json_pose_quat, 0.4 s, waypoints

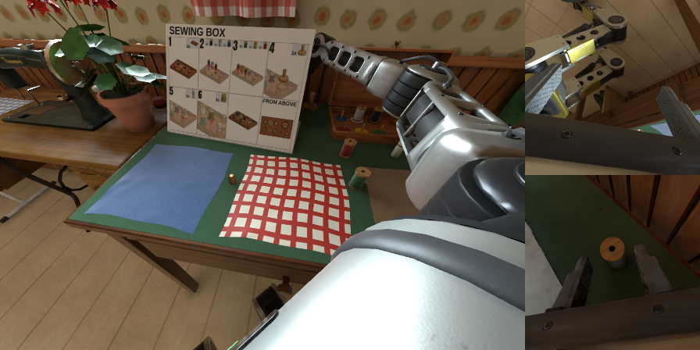R 638 -493 849, 68 16 -71, 23 -97 0, 50. L 191 334 893, -8 -36 -93, 97 -23 0, 110. Base. Head -35 46. Camera 106 -46 1104, 57 -40 -72, -57 -82 0
{"right": {"position": [0.638, -0.493, 0.849], "rotation": [0.043, -0.919, -0.109, -0.376], "gripper": 0.050}, "left": {"position": [0.191, 0.334, 0.893], "rotation": [0.119, 0.771, 0.607, -0.149], "gripper": 0.110}, "base": [0.000, 0.000, 0.000], "head": [-0.612, 0.803]}

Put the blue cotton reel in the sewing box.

{"right": {"position": [0.648, -0.491, 0.835], "gripper": 0.048}}
